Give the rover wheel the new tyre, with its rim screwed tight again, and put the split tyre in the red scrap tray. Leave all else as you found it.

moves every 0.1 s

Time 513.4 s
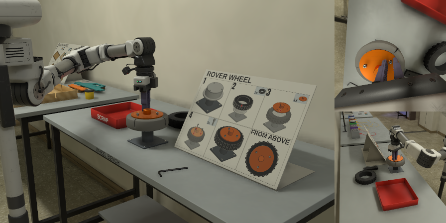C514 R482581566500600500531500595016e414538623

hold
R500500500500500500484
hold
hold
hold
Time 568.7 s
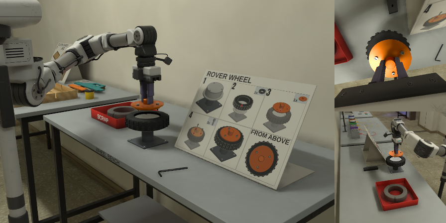C514 R484572556500600500562500421027e420528617

R499516503
R500511500
R500506500
hold
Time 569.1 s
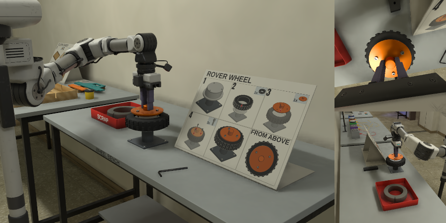C514 R484578556500600500562500421027e419530618

hold
hold
R500501499
R500503499
R500505500
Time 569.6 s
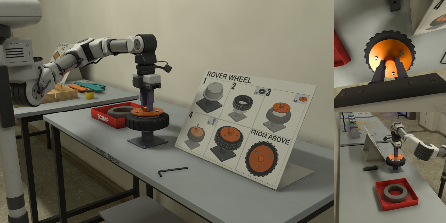C514 R484579556500600500562500421027e420530618

R500505500
R499505500
R499505500
R500503500
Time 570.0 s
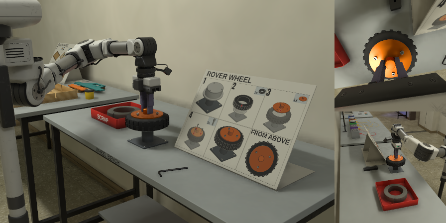C514 R484581556500600500562500421027e419531619

hold
hold
R500499500
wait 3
R500500500500500500515
R500500500500500500510
hold
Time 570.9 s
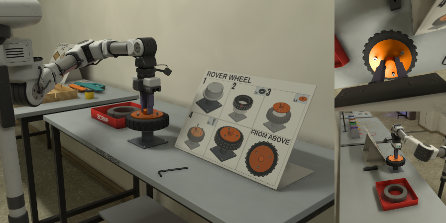C514 R484581556500600500562500421027e419531619

hold
hold
hold
R500497500500499500500
R500491500500496500500
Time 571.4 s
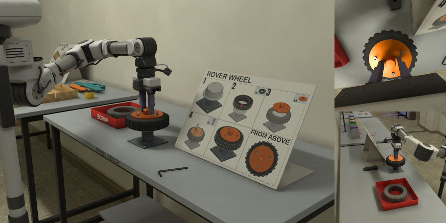C514 R484581556500600500562500421037e419531618

R500486501500488500500
R499485504500471500500
R499488508500458500500
R498494513499455500500
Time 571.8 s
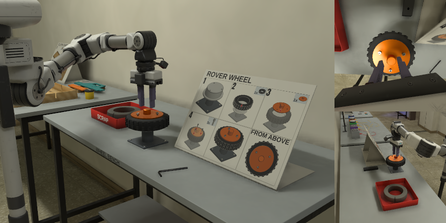C514 R484575558500600501586500450037e417524617

R497499517499455500500e488501505
R497501519500455500500e489507507
R498504516500457500500e489499504
R499509510500463500500e490493501
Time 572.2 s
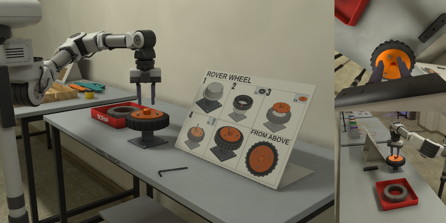C514 R483575564500600500600500504037e411524619

R499512504500472500500
R500512502500486500500
R500509501500496500500
hold
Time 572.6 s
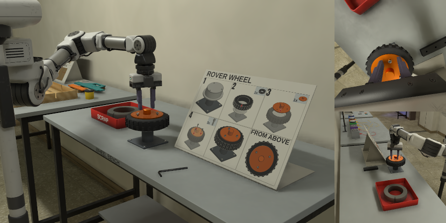C514 R482580566500600500593500537037e410523619

hold
hold
R500501500500500500463
hold
hold
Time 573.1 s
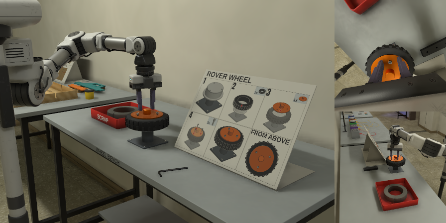C514 R482581566500600500593500537033e410523619

R499500500500504500500
R499500500500525500500
R500500500500548500500
R500500500500560500500e506523506
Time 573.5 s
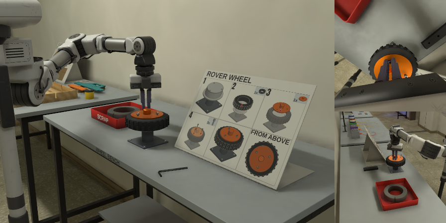C514 R482581566500600500600500503008e411526620

R500500500501562500500
R500500500501562500500
R500500500501562500500e506521504
R500500500501562500500e504513502
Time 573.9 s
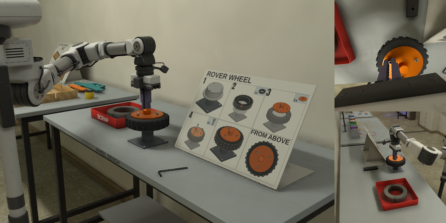C514 R482581566500600500564500423008e413535622

R499500501501562501500e501502500
R499500501501562501500
R499500501501562501500e499498500
R500500501500562501500
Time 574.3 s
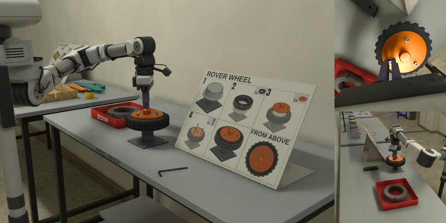C514 R482581566500600501491501400008e414537622

R499500501501562501500e498496500
R500500501501562500500e499495499
R499500501501561500500
R500500501501562500500e499498500
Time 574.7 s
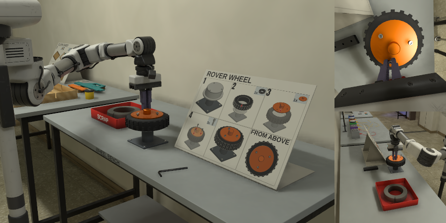C514 R482581566500600500411500454008e414537623

R500500501501562501500
R500500501501562501500e500499500
R500500501501562500500e499499500
R500500501501562500500
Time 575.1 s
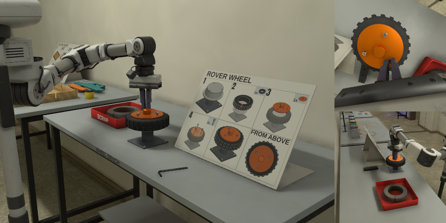C514 R482581566500600500405500531008e414537622

R500500501501562500500e499498500
R500500501501562500500e500497499
R500500501501562500500e500500500
R500500501501562500500e500498499
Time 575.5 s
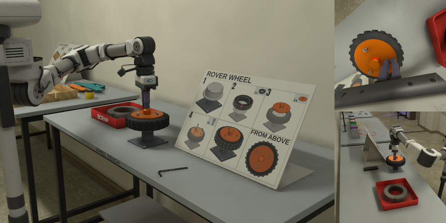C514 R482581566500600500476500597008e414537623

R500500501501558500500
R500500501501537500500
R500500501501514500500
hold
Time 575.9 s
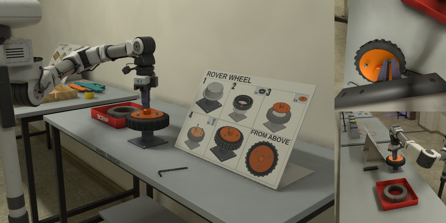C514 R482581566500600500530500595008e414539623

hold
R500500501500500500514
R500500501500500500508
hold
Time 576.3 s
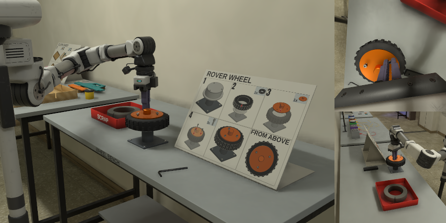C514 R482581566500600500531500595010e414539623

R500500501501499500500
hold
hold
R500500499500487500500
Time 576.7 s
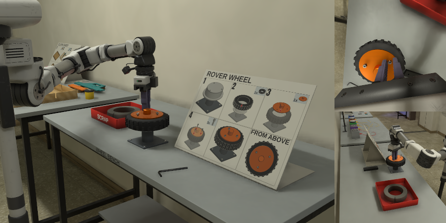C514 R482581566500600501530499595016e414538623

R500500499499463500500
R500500500499445500500
R500500500499438500500e494478496
R500499500499438500500
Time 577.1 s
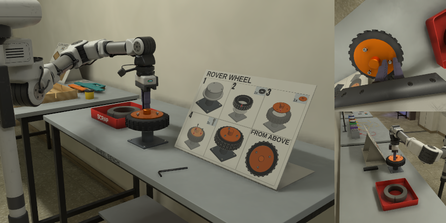C514 R482581566500600500453500588016e412532622

R500500500500438500500
R500500500500438500500
R500500500499438499500e498494498
R500499500499438499500e498500501
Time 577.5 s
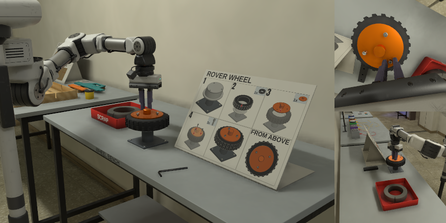C514 R482581566500600501404500530016e410525620

R500500500499438500500e500504502
R500500500499438500500e500500500
R500500500500438500500e500502501
R500500500500438500500e499499500
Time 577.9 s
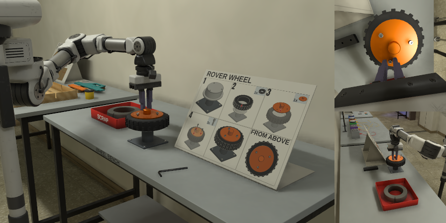C514 R482581566500600501424500435016e410525620

R500500500500438499500e500502501
R500500500500438499500
R500500500499438499500e500500500
R500500500499438500500e499499500
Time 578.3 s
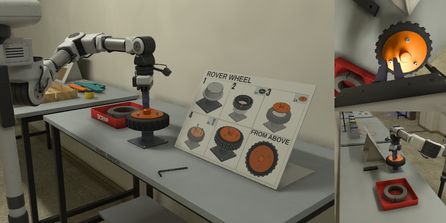C514 R482581566500600500504500400016e410524620

R500501500499438500500e501504501
R500500500500438500500e500498499
R500500500500438500500e501503501
R500500500500438500500e499498500
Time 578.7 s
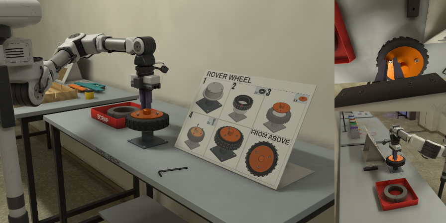C514 R482581566500600501581501441016e410525620

R500500500499438499500e500503501
R500500500499438499500e498498500
R500500500499438500500
R500500500500451500500
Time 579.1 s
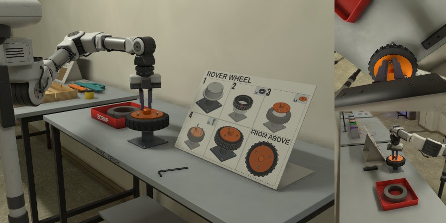C514 R482581566500600500597500525016e410523620

R500499500500475500500
hold
R500500500
hold
R500500500500500500484
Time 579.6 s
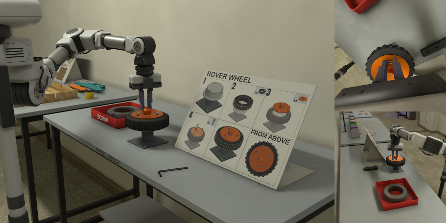C514 R482581566500600500593500536016e409520618

hold
hold
hold
hold
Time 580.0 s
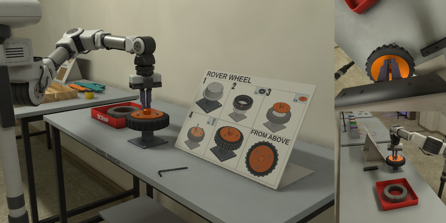C514 R482581566500600500593500537008e409520618

hold
R500501500500514500500e502508503
R500501500501538500500
R500501500501555500500
